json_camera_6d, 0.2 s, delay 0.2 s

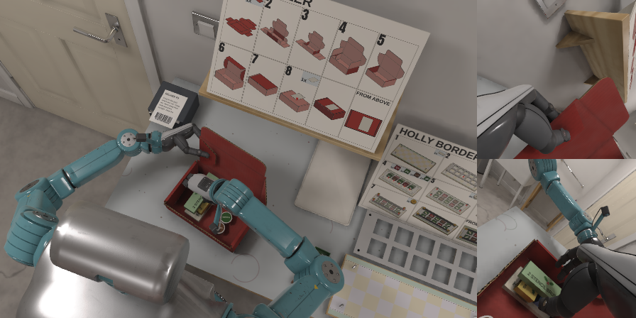R -97 98 1397, 2 29 96, -79 -58 19, 55, tips 15 16 124, 22 95 123, 4 76 125. L -80 -26 1381, 83 52 -22, -56 72 -40, 1, tips 16 -29 123, 21 -46 124, 4 -46 125. Base. Camera 2281, 0 -39 -92
{"right": {"position": [-0.097, 0.098, 1.397], "rotation": [-0.611, 0.761, -0.218, -0.791, -0.581, 0.192], "gripper": 0.055, "thumb": [0.015, 0.016, 0.124], "index": [0.022, 0.095, 0.123], "middle": [0.004, 0.076, 0.125]}, "left": {"position": [-0.080, -0.026, 1.381], "rotation": [0.053, -0.453, -0.890, -0.562, 0.723, -0.402], "gripper": 0.001, "thumb": [0.016, -0.029, 0.123], "index": [0.021, -0.046, 0.124], "middle": [0.004, -0.046, 0.125]}, "base": [0.000, 0.000, 0.000]}

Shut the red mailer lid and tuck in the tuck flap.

{"right": {"position": [-0.079, 0.127, 1.361], "rotation": [-0.728, 0.584, -0.358, -0.655, -0.747, 0.115], "gripper": 0.044, "thumb": [0.015, 0.018, 0.124], "index": [0.022, 0.077, 0.125], "middle": [0.004, 0.076, 0.125]}, "left": {"position": [-0.079, -0.026, 1.381], "rotation": [0.054, -0.453, -0.890, -0.561, 0.724, -0.402], "gripper": 0.000, "thumb": [0.020, -0.062, 0.108], "index": [0.018, -0.024, 0.111], "middle": [0.005, -0.033, 0.117]}, "base": [0.000, 0.000, 0.000]}
